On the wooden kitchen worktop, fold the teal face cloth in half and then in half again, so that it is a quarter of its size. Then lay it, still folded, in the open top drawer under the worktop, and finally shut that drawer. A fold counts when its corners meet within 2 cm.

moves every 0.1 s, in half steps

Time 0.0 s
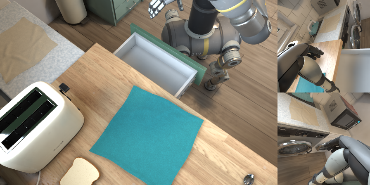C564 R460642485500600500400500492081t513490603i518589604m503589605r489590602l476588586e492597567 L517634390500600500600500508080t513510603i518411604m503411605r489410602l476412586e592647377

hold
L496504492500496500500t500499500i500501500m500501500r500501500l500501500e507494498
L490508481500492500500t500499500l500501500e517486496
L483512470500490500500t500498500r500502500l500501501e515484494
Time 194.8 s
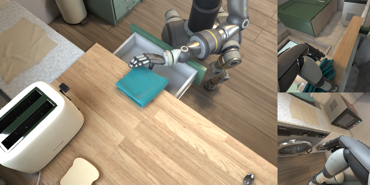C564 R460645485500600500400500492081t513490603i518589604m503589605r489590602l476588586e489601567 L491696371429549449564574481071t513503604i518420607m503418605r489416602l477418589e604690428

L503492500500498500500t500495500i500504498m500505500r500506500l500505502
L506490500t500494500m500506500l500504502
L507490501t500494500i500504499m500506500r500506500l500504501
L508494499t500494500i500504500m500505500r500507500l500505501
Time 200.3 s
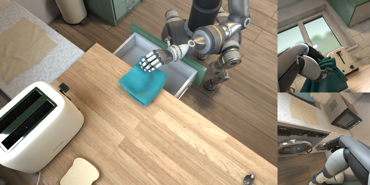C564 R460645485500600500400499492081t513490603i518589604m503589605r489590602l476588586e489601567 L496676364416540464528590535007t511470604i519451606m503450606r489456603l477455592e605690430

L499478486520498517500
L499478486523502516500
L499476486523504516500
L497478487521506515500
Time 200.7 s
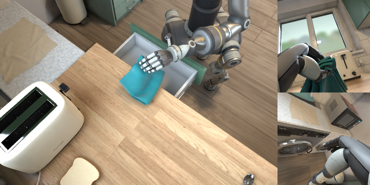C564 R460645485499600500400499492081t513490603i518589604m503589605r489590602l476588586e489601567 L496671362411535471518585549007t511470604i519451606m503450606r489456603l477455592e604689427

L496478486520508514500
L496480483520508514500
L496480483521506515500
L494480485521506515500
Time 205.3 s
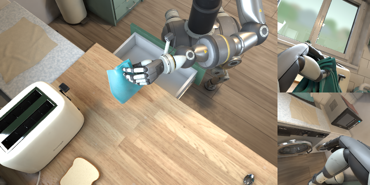C564 R460645485500600500400499492081t513490603i518589604m503589605r489590602l476588586e489601567 L484645341402518510518551584007t510470604i518452605m503451605r489456603l477456592e600664388

L501514498
L501520498
L501522498
L502524501
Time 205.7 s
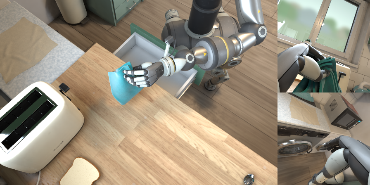C564 R460645485500600500400500492081t513490603i518589604m503589605r489590602l476588586e489601567 L484649341402518510519551584007t510470604i518452605m503451605r489456603l477456592e600666389

L502524501
L502526501
L500528503497500500500
L502530507
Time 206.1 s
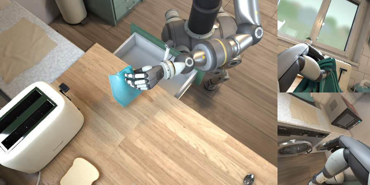C564 R460645485500600500400499492081t513490603i518589604m503589605r489590602l476588586e489601567 L484655341402518510519552583007t510470604i518452605m503451605r489456603l477456592e599669393

L504532514497500500500
L506532518497500503500
L506532521497500503500
L508532522497500500500
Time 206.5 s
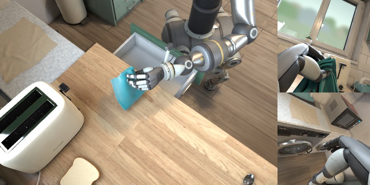C564 R460645485500600500400499492081t513490603i518589604m503589605r489590602l476588586e489601567 L485661345402517510518554582007t510470604i518452605m503451605r489456603l477456592e598676399

L509530523497500500500
L509530523494502500500e499528536
L508528522493502502500
L508528522493502499500
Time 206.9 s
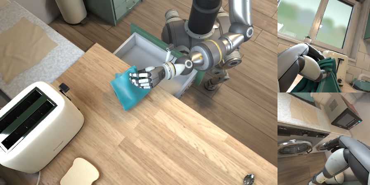C564 R460645485500600500400500492081t513490603i518589604m503589605r489590602l476588586e489601567 L487668349402517510518557580007t510470604i518452605m503451605r489456603l477456592e598681406

L508528522493502499500
L509528523493504499500
L508526525493504499500
L506524524493502499500
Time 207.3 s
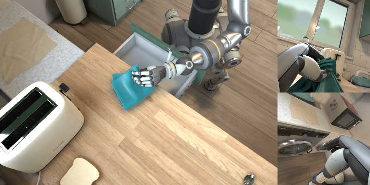C564 R460645485500600500400499492081t513490603i518589604m503589605r489590602l476588586e489601567 L489674354402519511520561576007t511470604i518452605m503451605r489456603l477456592e599685412

L508522522492502501500
L509520521493504499500
L508520522493504499500
L506520521493504499500
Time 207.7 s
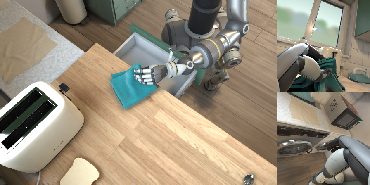C564 R460645485500600500400499492081t513490603i518589604m503589605r489590602l476588586e489601567 L490678359403520512522565572007t511471604i518452605m503451605r489456603l477456592e599687417

L505518519494504498500
L506514518494504498500
L506512518494504498500
L504510517496504499500
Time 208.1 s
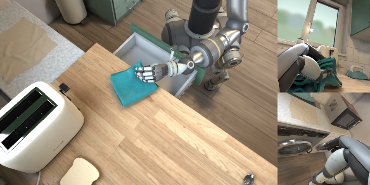C564 R460645485500600500400499492081t513490603i518589604m503589605r489590602l476588586e489601567 L492682363403522514525568569007t511471604i518452605m503451605r489456603l477456592e601688420

L504510514496504499500
L504506508
hold
hold
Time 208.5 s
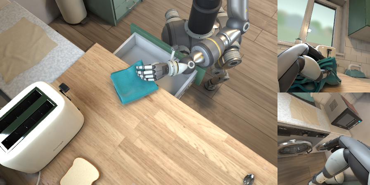C564 R460645485500600500400500492081t513490603i518589604m503589605r489590602l476588586e489601567 L492683365404522515526570567007t511471604i518452605m503451605r489456603l477456592e601688421

L500500500
hold
L500502503496498499500
L500504506491498498500
L502506510488500495500
L502506510485500493500
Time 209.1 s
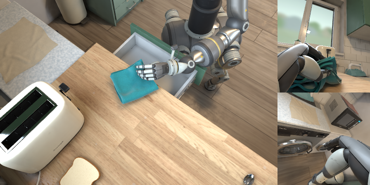C564 R460645485500600500400500492081t513490603i518589604m503589605r489590602l476588586e489601567 L492684366404525513527573563007t512471604i518452605m503451605r489456603l477456592e601689422

L504508511482498493500
L503508513481498495500
L503508513482500493500
L502506510484500494500
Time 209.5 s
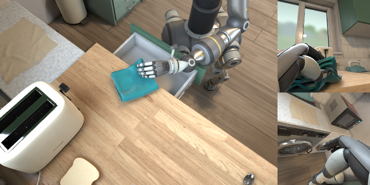C564 R460645485500600500400500492081t513490603i518589604m503589605r489590602l476588586e489601567 L493686369405531508530579553007t512471604i518452605m503451605r489456603l477456592e603689424

L502506507487500494500
L501504508490498497500
L500502506494500498500
hold
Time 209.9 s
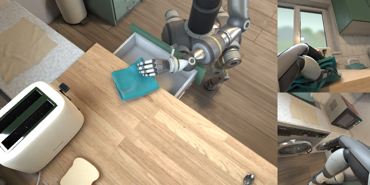C564 R460645485500600500400500492081t513490603i518589604m503589605r489590602l476588586e489601567 L493687370406534505532582547007t512471604i518452605m503451605r489456603l477456592e603689425

hold
L500498500497500497500
L500494500494500498500t501489497i499506498m501503499r500500499l499498500
L498494499495498496500t501498499i499499499m501498499r500493500l499493500
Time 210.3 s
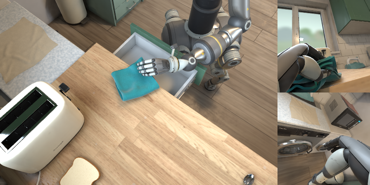C564 R460645485500600500400499492081t513490603i518589604m503589605r489590602l476588586e489601567 L493686370407535505534583545007t512471604i518452605m503451605r489456602l477456592e604688424

L498494496495498496500t500501500i499498500m500498500
L498498499492496494500t500505500i500495500m500495500r501491500l500492500
L497502500492494491500t500503500i500498500m500498500r500496500
L496506505491494489500t501506501i500494500m500495500r500495500l500493500
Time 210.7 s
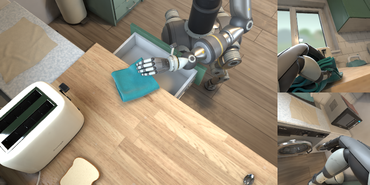C564 R460645485500600500400500492081t513490603i518589604m503589605r489590602l476588586e489601567 L493686370408540500536583543016t512475604i518447605m503446605r490447602l477447592e605687422

L495508506487492487500t501502500i500498500m500499500r500498500l500496500
L495514506489492485500t500504500i500496500m500496500r500496500l500494500
L495518506489492485500t499500500i500499500m500499500r500499500l500498500
L493520505489494485500t500503500i500496500m500496500r500496500l500496500
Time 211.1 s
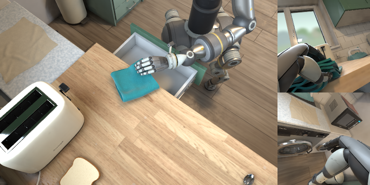C564 R460645485500600500400499492081t513490603i518589604m503589605r489590602l476588586e489601567 L492689371413549492542582538023t513479604i518443605m503443605r489443602l477441592e607686420

L493520502489494485500t500501500i500499500m500499500r500498500l500499500
L493520499490492487500t500504500i500496500m500496500r500495500l500496500
L493520499492488488500t500501500i500499500m500499500r500499500l500499500
L490520499491488489500t500504500i500496500m500496500r500496500l500496500
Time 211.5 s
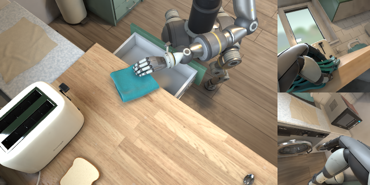C564 R460645485499600500400499492081t513490603i518589604m503589605r489590602l476588586e489601567 L491693370419556482548580535028t513481605i518440605m503440605r489439602l477438592e608684418

L490518499489488491500t500501500i500499500m500499500r500499500l500499500
L493514499490486494500t500504500i500497500m500496500r500496500l500496500
L496510499491484495500t500507500i500494500m500493500r500493499l500494500
L497506500495488496500t500511500i500489500m500488500r500488499l500493500
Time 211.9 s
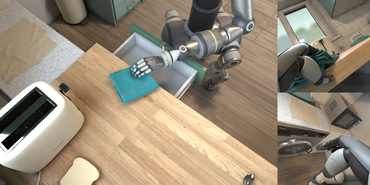C564 R460645485499600500400499492081t513490603i518589604m503589605r489590602l476588586e489601567 L489696370424558470549581533037t513485605i518435606m503435605r489435602l477434592e606687421

L497504500t500514500i500486499m500485499r500486499l500492500
Lt500512499i499484498m500484498r500487499l500492499
Lt500511500i500487499m500488499r500491500l500491497
Lt500510500i500492500m500492500r500493501l500491496
